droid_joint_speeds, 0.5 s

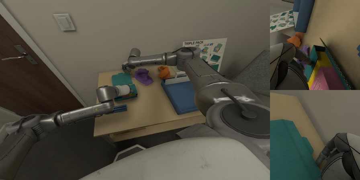R joints 69 48 -82 84 64 -46 36, 763 -196 25, -11 -5 -99, 90 41 -12, 27, tips 15 22 122, 16 83 125, 7 47 80, -11 43 72. L joints 51 29 -77 117 16 -53 -1, 548 -105 47, 62 -7 -78, 9 100 -3, 74, tips 9 8 133, 17 -116 133, 7 -47 80, -11 -43 71. Torso joints 675. Base. Camera 127 -29 588, 59 -23 -78, -36 -93 0

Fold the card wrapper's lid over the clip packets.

[0.11, 0.24, 0.10, 0.44, 0.03, -0.22, 0.16, 0.79, 0.000, 0.000, 0.000, 0.003, -0.008, -0.004, 0.000, 0.000, 0.000, 0.000, 0.000, 0.000, 0.00, 0.00, 0.00, 0.00, 0.00, 0.00, 0.00, 0.43, 0.000, 0.000, 0.000, -0.002, 0.007, 0.002, 0.000, 0.000, 0.000, 0.000, 0.000, 0.000, 0.000, 0.000, 0.000, 0.000]
